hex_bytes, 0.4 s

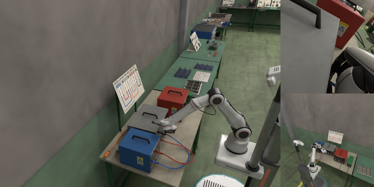R 186 1256 1339, -12 99 9, 48 -2 88, 0, tips 22 54 153, 26 79 156, 9 64 89, -14 60 79, -31 59 72. Base. Camera 1318, -1 52 85, 100 3 0

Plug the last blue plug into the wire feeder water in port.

76B8218137F3808835FFF800800800800800800800800800800800800800800800808801801
